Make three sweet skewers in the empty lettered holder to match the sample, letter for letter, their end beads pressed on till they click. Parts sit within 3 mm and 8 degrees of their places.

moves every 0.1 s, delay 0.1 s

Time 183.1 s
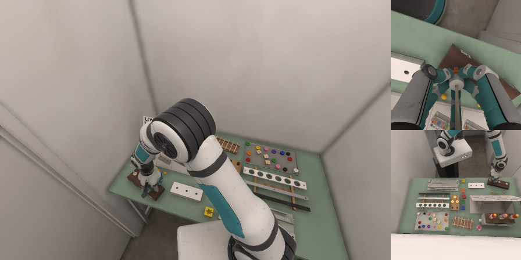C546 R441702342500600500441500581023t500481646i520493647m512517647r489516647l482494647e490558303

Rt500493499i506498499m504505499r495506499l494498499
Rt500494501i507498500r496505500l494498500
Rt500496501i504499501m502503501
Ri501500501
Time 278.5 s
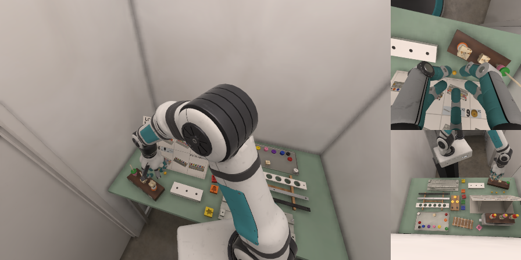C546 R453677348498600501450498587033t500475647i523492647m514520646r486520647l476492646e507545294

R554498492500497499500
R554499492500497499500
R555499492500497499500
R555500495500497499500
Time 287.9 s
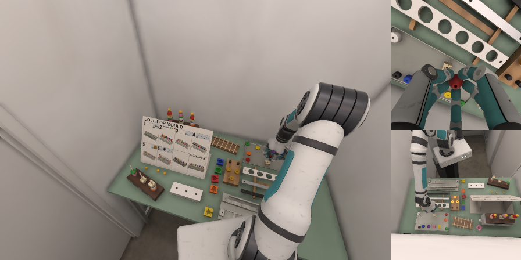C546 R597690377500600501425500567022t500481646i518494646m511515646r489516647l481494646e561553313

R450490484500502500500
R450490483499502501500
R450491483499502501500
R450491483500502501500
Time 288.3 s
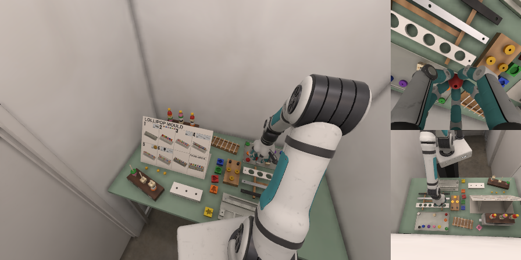C546 R576686370500600500428500569022t500481646i518494646m511515646r489516647l481494646e551546306

R451491483500502501500
R451490483500502501500
R451490483
R451490482500502501500
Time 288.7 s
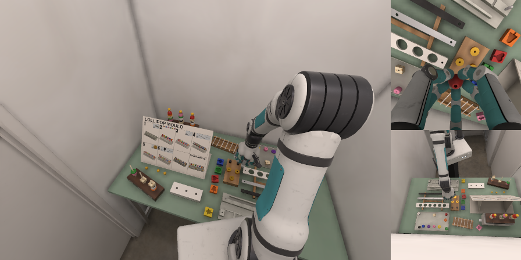C546 R554682364500600500430500571022t500481646i518494646m511515646r489516647l481494646e541541297

R451490482
R451490482500502501500
R452490481500502501500
R452490480499502501500
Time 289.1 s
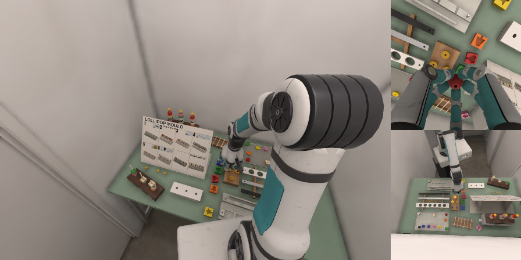C546 R533678356500600501432500573022t500481646i518494646m511515646r489516647l481494646e535538288

R452490481499502501500
R451491482500502501500
R450492483500502501500
R450492485499502501500
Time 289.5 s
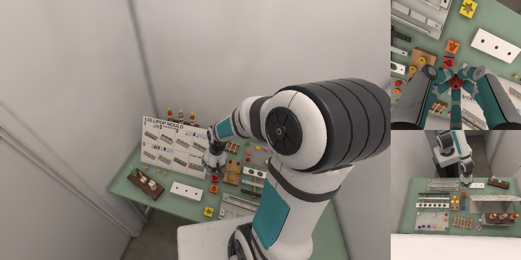C546 R512674348501600501434500575022t500481646i518494646m511515646r489516647l481494646e531536282

R449493488499502501500
R448495490500502501500
R447496493
R447496494500502501500
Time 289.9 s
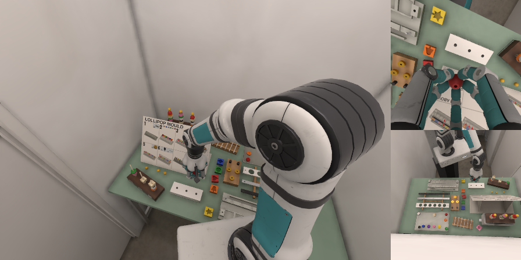C546 R489672343501600501436500577022t500481646i518494646m511515646r489516647l481494646e525537282

R447497496t500510496r510486491l515503492
R447499497499502501500
R447499498499502501500t500510495
R449499499500502501500
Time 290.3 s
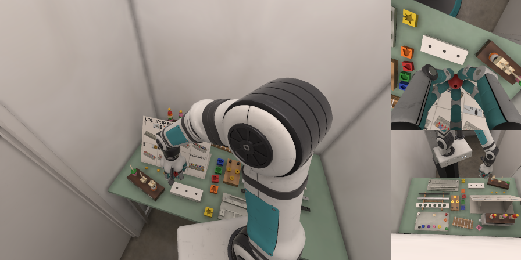C546 R466671342501600500439501579022t500481647i518494646m511515646r489516647l481494646e515540287

R454499499i486504492
R461500499500501501500
R468499499
R475499499500501501500
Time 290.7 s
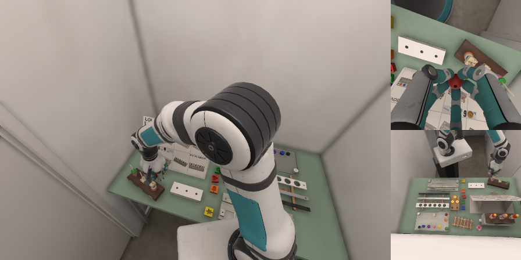C546 R448671342501600500440500580022t500481647i518494646m511515646r489516647l481494646e506544291

R483499499
R490499499500501501500
R496499499
R499499500500500501500
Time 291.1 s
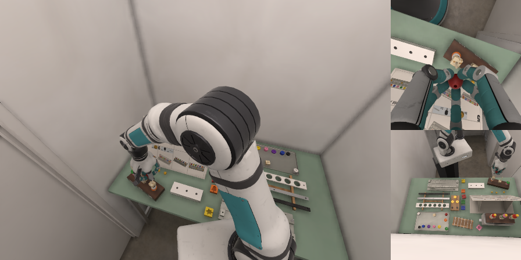C546 R441671341500600500441500581022t500481647i518494646m511515646r489516647l481494646e503545291

hold
hold
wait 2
R503499499
R504499499
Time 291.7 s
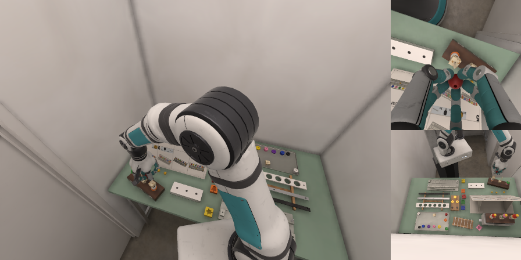C546 R440671342500600500441500581022t500481647i518494646m511515646r489516647l481494646e504545291

hold
hold
hold
R501501499
R501504499
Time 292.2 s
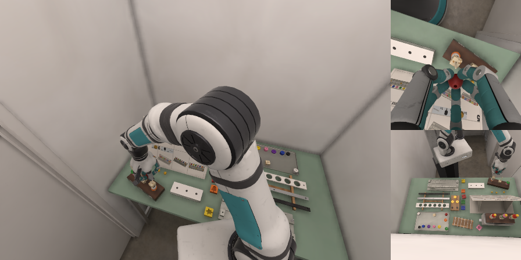C546 R441671342500600500441500581022t500481647i518494646m511515646r489516647l481494646e504545291

R502509498
R502512498
R501513498
R501513499
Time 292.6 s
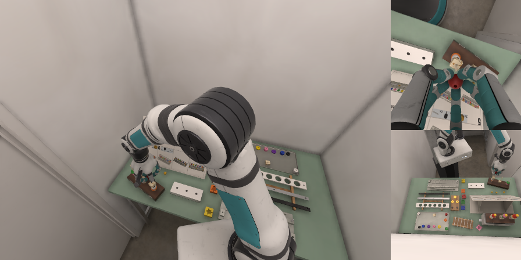C546 R441676341500600500441500581022t500481647i518494646m511515646r489516647l481494646e502547293

R502512499
R502509499
R501507499
R501506499
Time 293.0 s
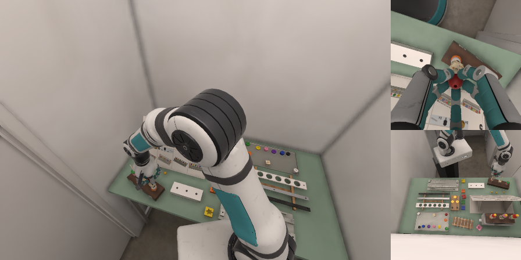C546 R441681341500600500441500581022t500481647i518494646m511515646r489516647l481494646e499549295

R501503499
R501501499
R501500499
hold
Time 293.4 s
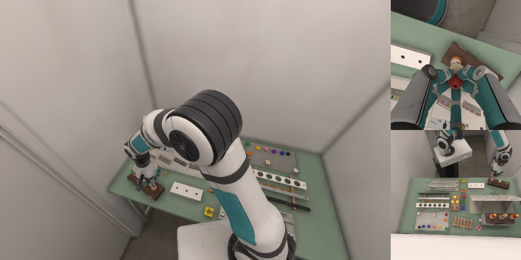C546 R441683341500600500441500581022t500481647i518494646m511515646r489516647l481494646e499549295

hold
R501501499
R501504500
R501508500
R501511499
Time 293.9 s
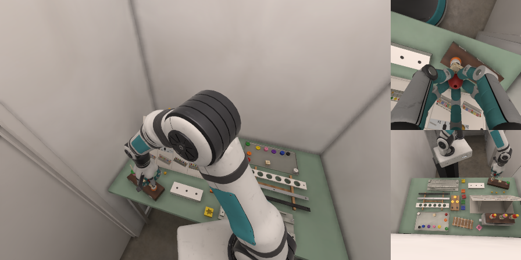C546 R441684341500600500441500581022t500481647i518494646m511515646r489516647l481494646e498550296

R502511499
R501508499t499511494i486504493m492490493r509486491
R501505499
R501503499
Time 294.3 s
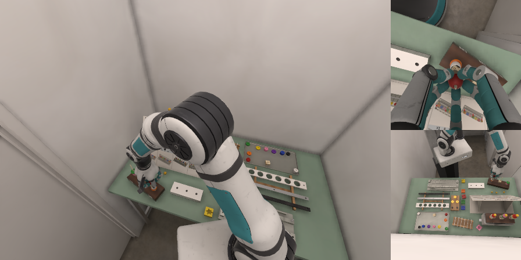C546 R441689341500600500441500581021t500481647i518494646m511515646r489516647l481494646e496552298

hold
hold
hold
Rt500506497i493502497m496495497r505493496l508502496
Rt500500501i499500500m500499500r500499500l501500500
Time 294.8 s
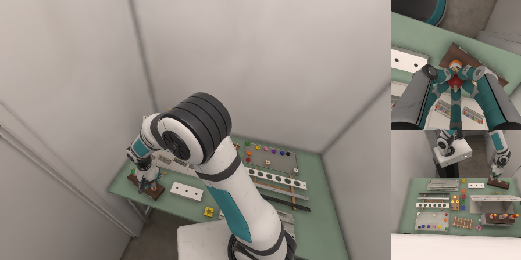C546 R441690341500600500441500581022t500481647i518494647m511515646r489516647l481494646e496552298

Rt500499500i501500500m500501500r500501500l499500500
Rm500501500r500501500
Rt500499499i501500499m500501499r500501499l499500499
Rm501501499r499501499
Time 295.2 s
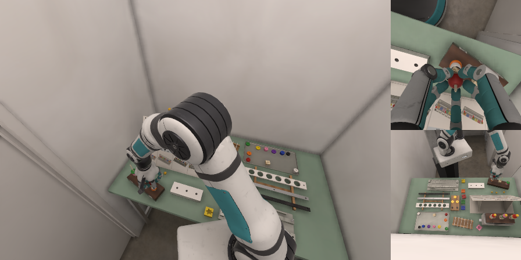C546 R441689341500600500441500581026t500479647i519494647m512517646r488517647l479493647e496552298

Rt500495499i505498499m503504499r497504499l496498499
Rt500494500i506498500m504505500r496505500l494498500
Rt500495500m503504501r497504500l495498500
Rl498499501
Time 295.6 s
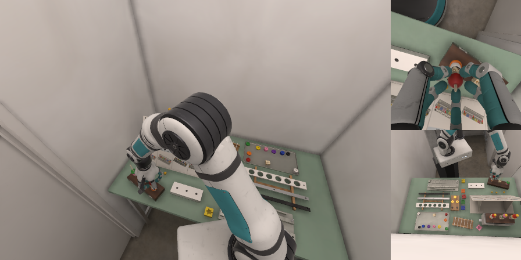C546 R441690341500600500441500581036t500473646i524492646m515521646r485521646l475492646e496552298

R501498499
R501495499
R501490499
R502486499
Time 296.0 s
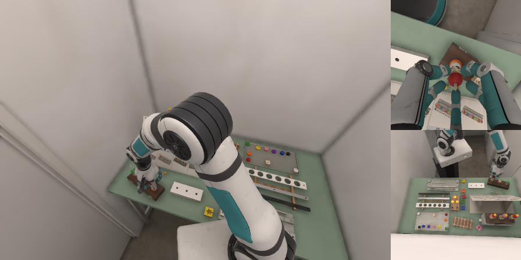C546 R441688341500600500441500581038t500473646i526492647m516522646r484522646l474491647e497551297

R502481499
R501476499
R501477499
R501483499
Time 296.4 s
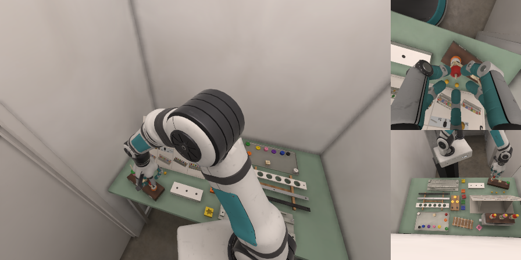C546 R441679341499600500441499581038t500473646i526492647m516522646r484522646l475491647e501548294

R501490499
R501495499
hold
hold
